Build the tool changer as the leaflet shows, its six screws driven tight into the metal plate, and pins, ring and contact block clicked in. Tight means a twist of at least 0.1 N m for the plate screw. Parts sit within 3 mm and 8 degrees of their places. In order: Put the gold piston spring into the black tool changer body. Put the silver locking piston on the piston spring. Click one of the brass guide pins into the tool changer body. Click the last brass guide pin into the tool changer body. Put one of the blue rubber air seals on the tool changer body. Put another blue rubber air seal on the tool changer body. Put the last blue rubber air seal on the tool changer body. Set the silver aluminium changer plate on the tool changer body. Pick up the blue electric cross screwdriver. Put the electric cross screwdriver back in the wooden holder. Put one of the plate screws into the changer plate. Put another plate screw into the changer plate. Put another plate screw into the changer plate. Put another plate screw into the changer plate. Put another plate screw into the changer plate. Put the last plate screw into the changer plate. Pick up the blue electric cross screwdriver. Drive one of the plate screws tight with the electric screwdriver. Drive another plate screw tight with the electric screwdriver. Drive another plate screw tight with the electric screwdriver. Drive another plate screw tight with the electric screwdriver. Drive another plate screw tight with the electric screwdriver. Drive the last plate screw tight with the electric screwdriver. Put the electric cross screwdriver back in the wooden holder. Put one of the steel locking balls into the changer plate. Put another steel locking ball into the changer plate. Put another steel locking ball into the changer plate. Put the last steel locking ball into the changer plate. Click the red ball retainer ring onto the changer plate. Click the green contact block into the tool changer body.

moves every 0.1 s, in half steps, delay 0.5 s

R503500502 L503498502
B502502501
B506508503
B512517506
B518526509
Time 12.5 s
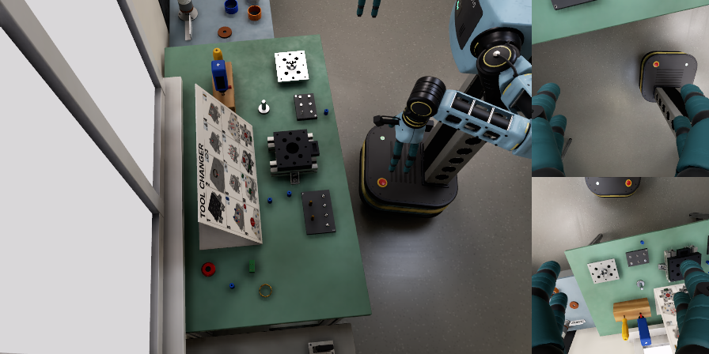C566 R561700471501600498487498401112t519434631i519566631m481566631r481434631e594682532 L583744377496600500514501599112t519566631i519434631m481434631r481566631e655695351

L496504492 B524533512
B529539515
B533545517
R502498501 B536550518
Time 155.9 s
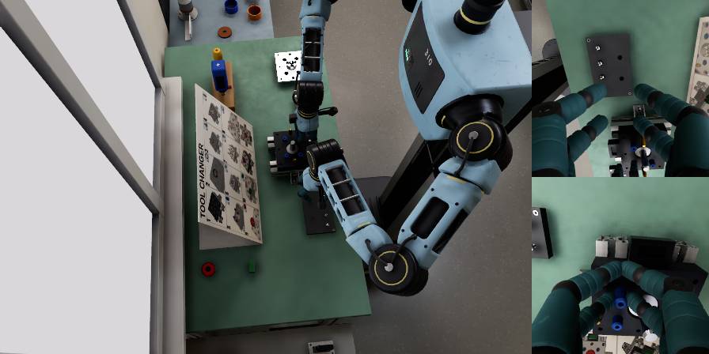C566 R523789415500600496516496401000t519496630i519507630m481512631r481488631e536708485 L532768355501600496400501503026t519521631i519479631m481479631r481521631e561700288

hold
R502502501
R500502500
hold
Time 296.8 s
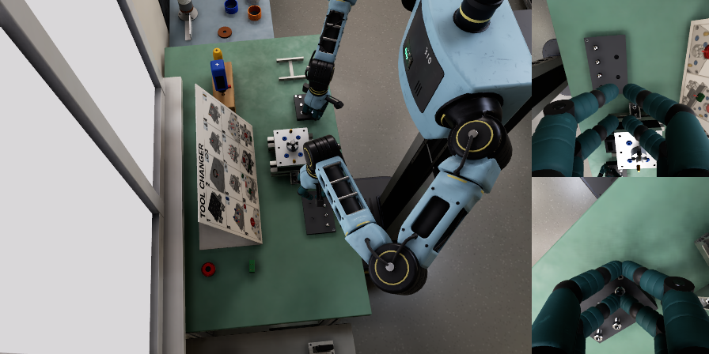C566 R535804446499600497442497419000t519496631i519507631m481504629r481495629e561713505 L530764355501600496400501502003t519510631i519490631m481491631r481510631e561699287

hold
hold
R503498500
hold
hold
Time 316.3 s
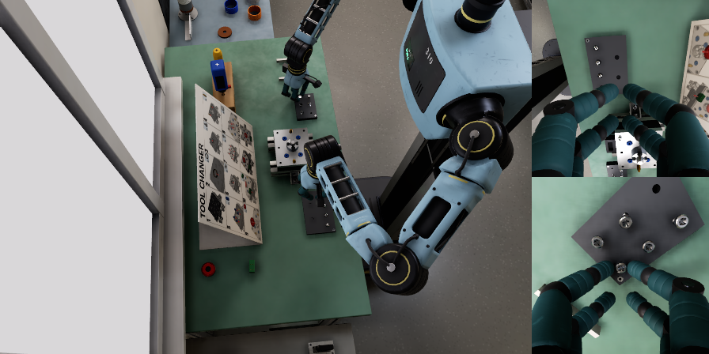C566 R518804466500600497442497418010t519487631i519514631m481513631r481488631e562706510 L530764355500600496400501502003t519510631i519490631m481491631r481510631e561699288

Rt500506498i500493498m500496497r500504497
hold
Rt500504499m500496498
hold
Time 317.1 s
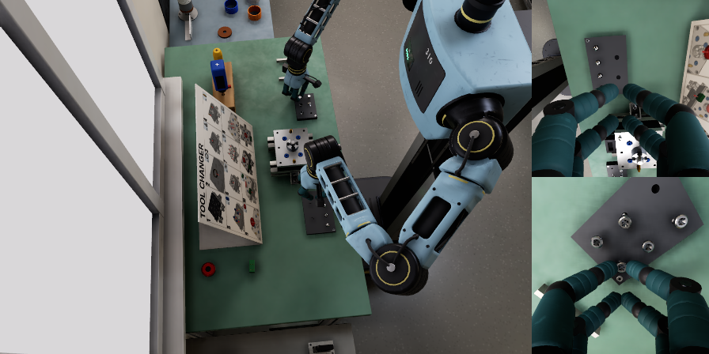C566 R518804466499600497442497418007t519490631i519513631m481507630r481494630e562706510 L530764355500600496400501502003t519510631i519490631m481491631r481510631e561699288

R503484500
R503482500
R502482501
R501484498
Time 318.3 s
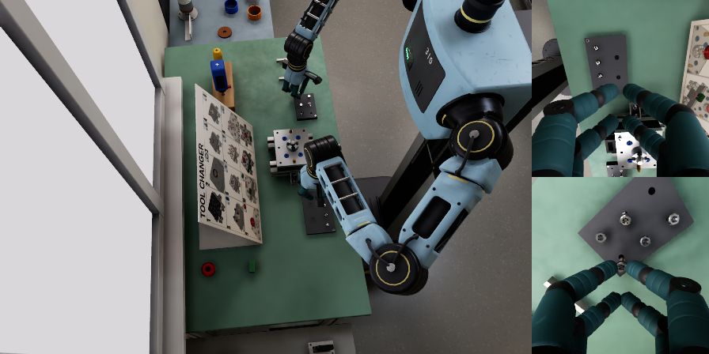C566 R518799466499600497442497418007t519490631i519513631m481507630r481494630e562704512 L530764355500600496400501502003t519510631i519490631m481491631r481510631e561699288

R497462490e491482506
R496446485501500498500
R493434482
R492430477
R486434465500500497500
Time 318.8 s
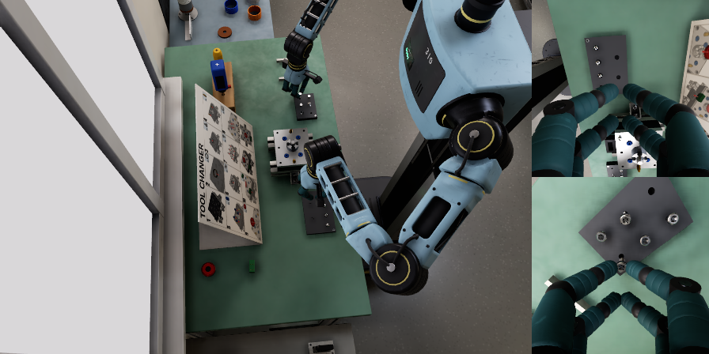C566 R518798466499600497442497418007t519490631i519513631m481507630r481494630e562703512 L530764355500600496400501502003t519510631i519490631m481491631r481510631e561699288

R479444452
R475462436
R470476427501500498500
R470488423
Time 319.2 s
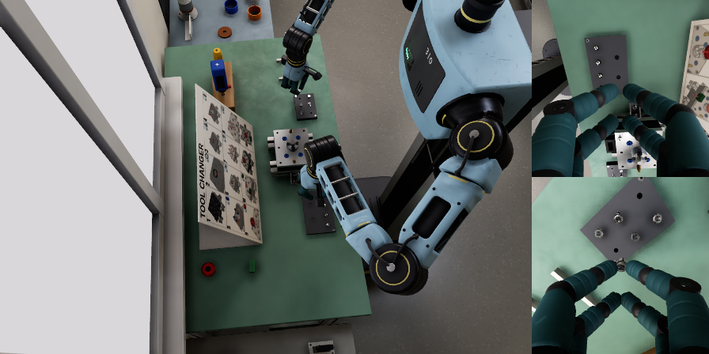C566 R517789464500600498442498418007t519490631i519513631m481507630r481494630e561699514 L530764355500600496400501502003t519510631i519490631m481491631r481510631e561699288

R470496423501500498500
R470496423501500498500
R471496426
R469496424
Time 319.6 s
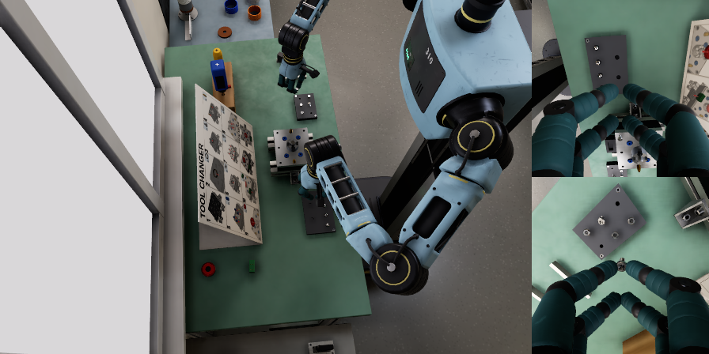C566 R513780455501600498442499418006t519490631i519513631m481507630r481494630e556702510 L530764355500600496400501502003t519510631i519490631m481491631r481510631e561699288

R469498424500500500500
R471504428
R475510436
R480520450
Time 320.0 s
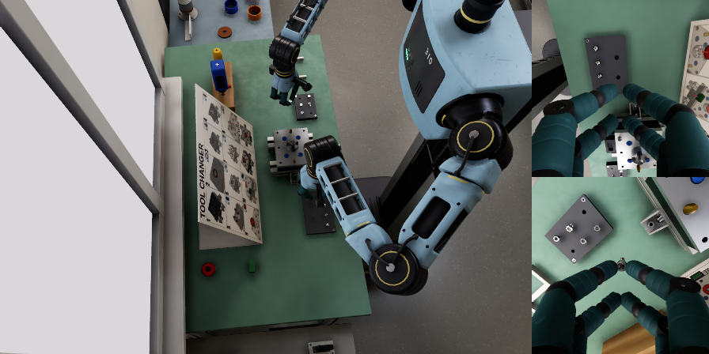C566 R507779442503600499442500418006t519490631i519513631m481507630r481494630e548708500 L530764355500600496400501502003t519510631i519490631m481491631r481510631e561699288

R485522464
R490520477
R494514485
R498508493
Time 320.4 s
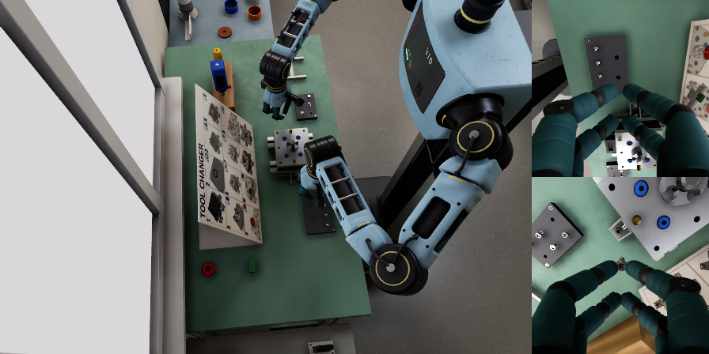C566 R502779429503600499442501418006t519490631i519513631m481507630r481494630e541712488 L530764355500600496400501502003t519510631i519490631m481491631r481510631e561699288

hold
hold
hold
hold
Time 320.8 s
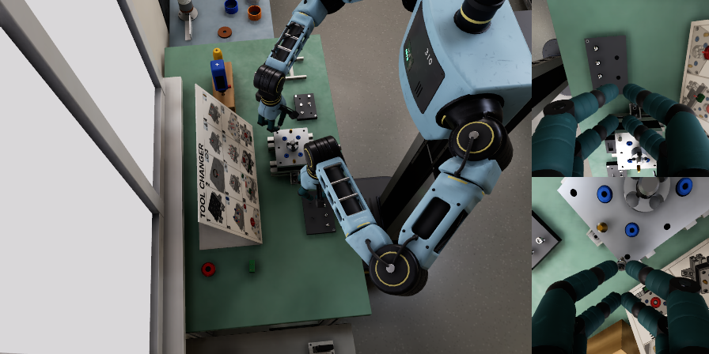C566 R499783423503600499442501418006t519490631i519513631m481507630r481494630e539714482 L530764355500600496400501502003t519510631i519490631m481491631r481510631e561699287

R502500501
R500502500
R502504501
R503504500
R503506500
R503508500
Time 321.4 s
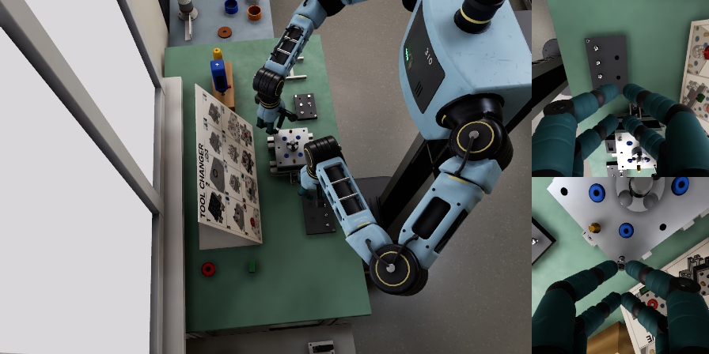C566 R498784422503600499442501418006t519490631i519513631m481507630r481494630e539714482 L530764355500600496400501502003t519510631i519490631m481491631r481510631e561699287

R502508501
R502508504
R502506501
R502506501
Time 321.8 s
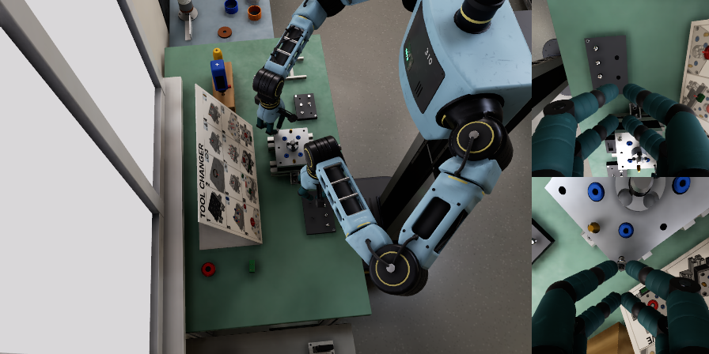C566 R498785422503600499442501418006t519490631i519513631m481507630r481494630e539714482 L530764355500600496400501502003t519510631i519490631m481491631r481510631e561699287

hold
hold
R503500500
hold
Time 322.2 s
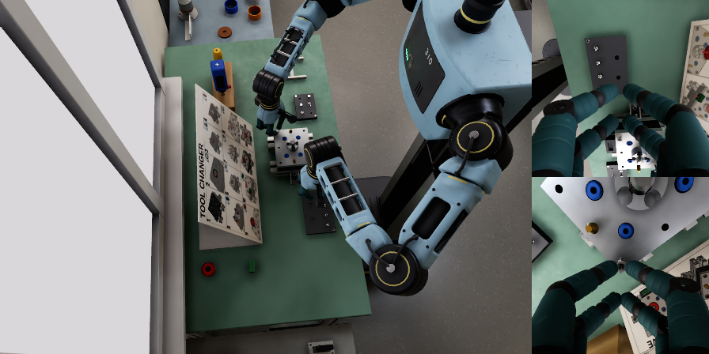C566 R498786422503600499442501418006t519490631i519513631m481507630r481494630e540715481 L530764355500600496400501502003t519510631i519490631m481491631r481510631e561699287

hold
Rt500502499i500497499m500498499r500502499
Rt500499500i500499500m500499500r500499500
Rt500498500i500502500m500502500r500498500
Rt500496500i500504500m500505500r500496500
Rt500492500i500509500m500510500r500490500
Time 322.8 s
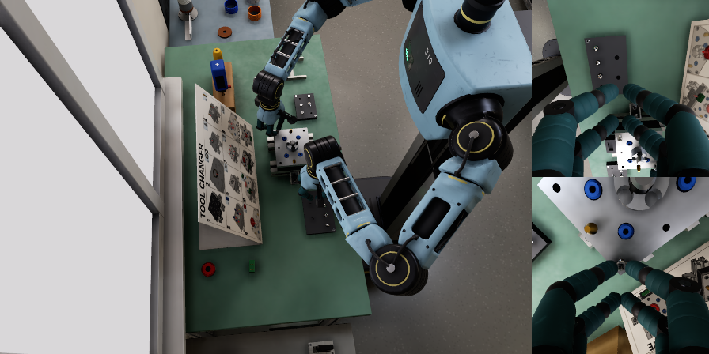C566 R498787422503600499442501418006t519490631i519513631m481507630r481494630e540715481 L530764355500600496400501502003t519510631i519490631m481491631r481510631e561699287

Ri500507499
Rt500496500i500502500
hold
Ri500498500r500498500
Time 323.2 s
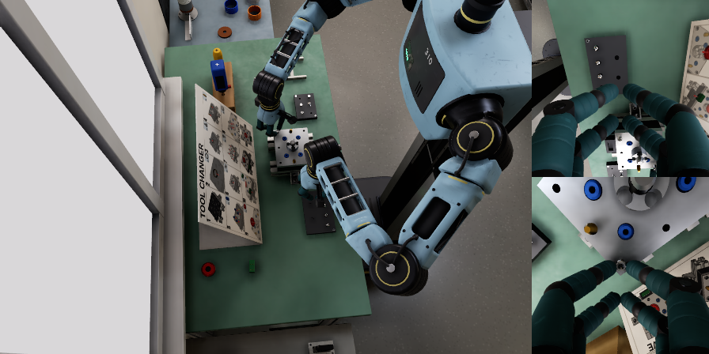C566 R498787422503600499442501418010t519488631i519514631m481509631r481492631e540715481 L530764355500600496400501502003t519510631i519490631m481491631r481510631e561699287

hold
hold
R502490501
R502478504m500501500
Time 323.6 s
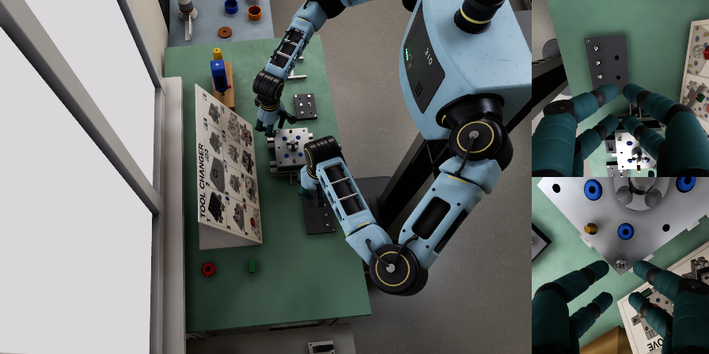C566 R498787422503600499442501418021t519482631i519519631m481517631r481482631e540715481 L530764355500600496400501502003t519510631i519490631m481491631r481510631e561699287

R508458513
R517448528e502476541
R528456553
R540474577499500502500
R549494589
R555508591500500503500
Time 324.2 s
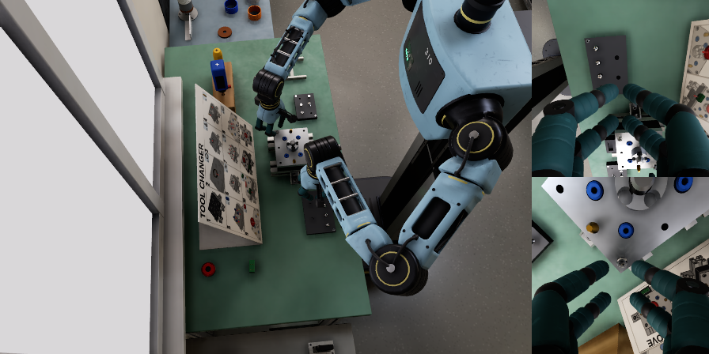C566 R498784423503600499442500418021t519482631i519518631m481518631r481482631e540714483 L530764355500600496400501502003t519510631i519490631m481491631r481510631e561699287

R558516586
R559522582502502501500
R550534573499502502500
R543550562
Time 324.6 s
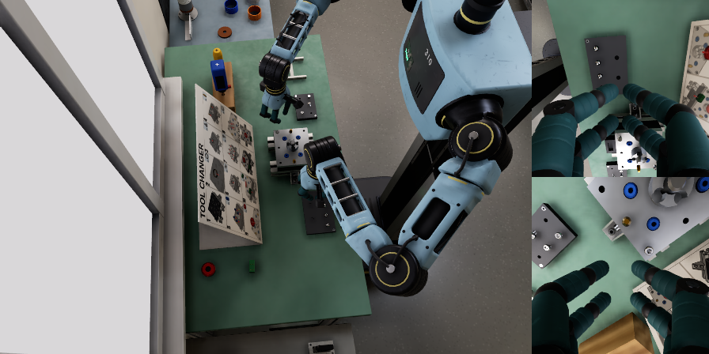C566 R504778434501600498442499418021t519482631i519518631m481518631r481482631e544709495 L530764355500600496400501502003t519510631i519490631m481491631r481510631e561699287

R533564550
R522572537502500501500
R516566529502500501500
R512552521
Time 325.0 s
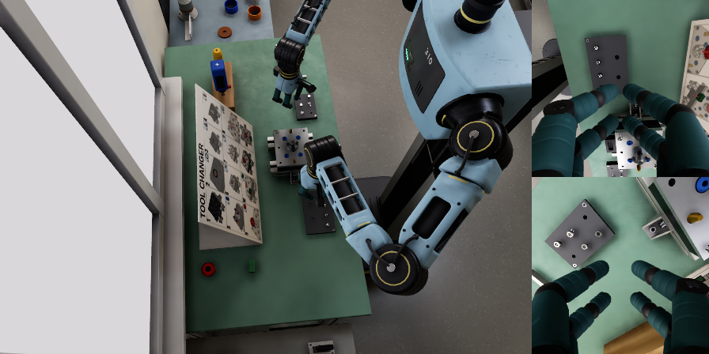C566 R514782448500600498442498419021t519482631i519518631m481518631r481482631e554705507 L530764355500600496400501502003t519510631i519490631m481491631r481510631e561699287

R511534516
R508522509
R506512505
hold
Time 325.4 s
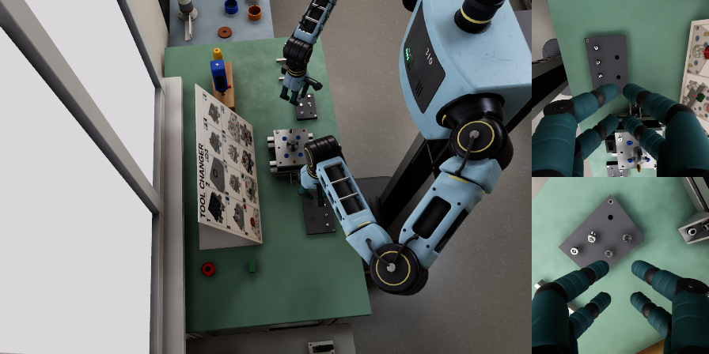C566 R518794455499600498442498419021t519482631i519518631m481518631r481482631e559706509 L530764355500600496400501502003t519510631i519490631m481491631r481510631e561699287

hold
hold
R502500501
R502502501
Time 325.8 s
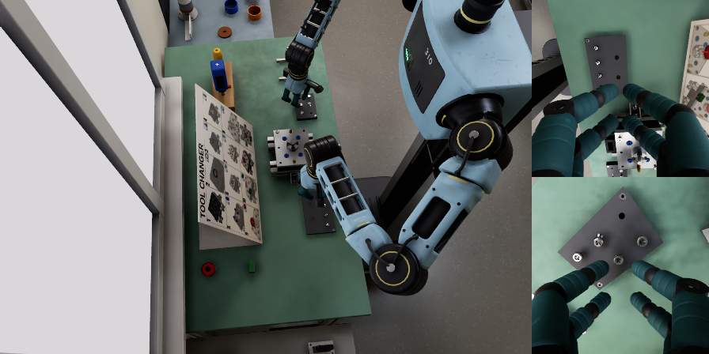C566 R519799458499600498442498419021t519482631i519518631m481518631r481482631e560707509 L530764355500600496400501502003t519510631i519490631m481491631r481510631e561699287

R502506501
R500512500
R502514501
R502516501
R503514500
R500512500
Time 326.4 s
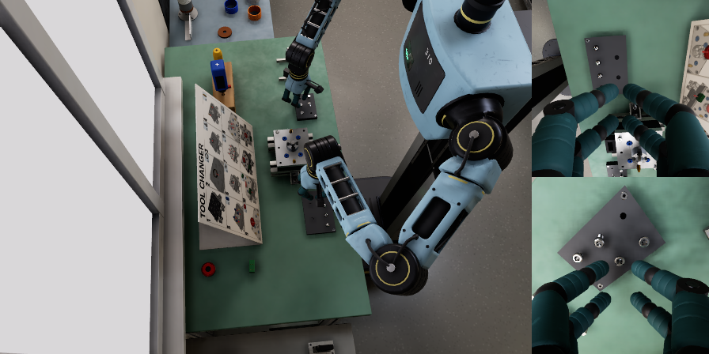C566 R519800458499600498442498419021t519482631i519518631m481518631r481482631e560708508 L530764355500600496400501502003t519510631i519490631m481491631r481510631e561699287

hold
R502504501
R503502500
hold
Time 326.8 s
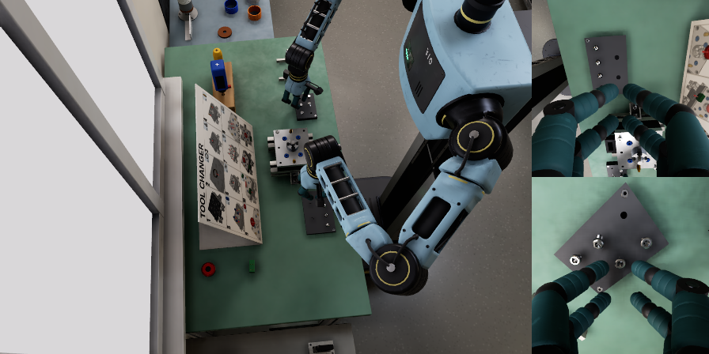C566 R519802458499600498442498419021t519482631i519518631m481518631r481482631e559709507 L530764355500600496400501502003t519510631i519490631m481491631r481510631e561699287

hold
hold
hold
R504498498
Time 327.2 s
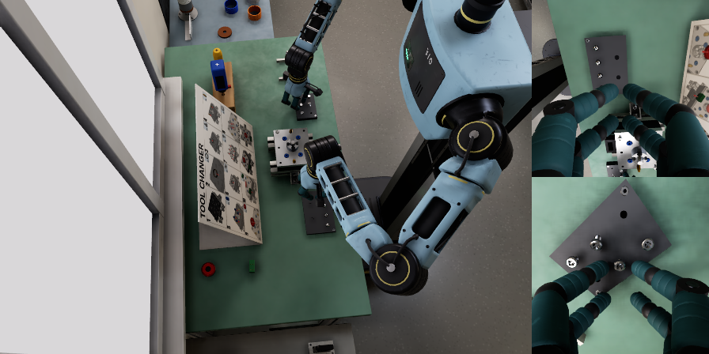C566 R519804458499600498442498419021t519482631i519518631m481518631r481482631e559709507 L530764355500600496400501502003t519510631i519490631m481491631r481510631e561699287

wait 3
Rt500506500i500495500m500496500r500504500
hold
Rt500506500i500495500m500496500r500504500
Rt500506500i500495500m500496500r500504500
